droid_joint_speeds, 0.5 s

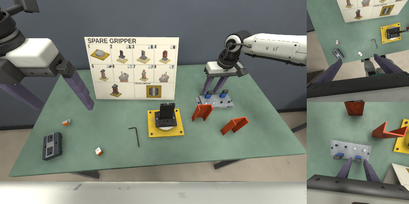R joints 92 37 -112 70 -81 71 26, 561 -285 865, 0 0 -100, -8 100 0, 46. L joints 116 61 -94 127 -69 97 -113, 334 238 1079, 0 0 -100, 0 -100 0, 128. Torso joints 396. Base. Head 0 54. Camera 143 0 1355, 58 0 -81, 0 -100 0

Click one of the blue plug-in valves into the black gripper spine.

[-0.01, 0.00, 0.00, -0.01, 0.00, 0.00, -0.01, 0.95, 0.00, 0.00, 0.00, 0.00, 0.00, 0.00, 0.00, 0.00, 0.000, 0.000, 0.000, 0.000, 0.00, 0.00]
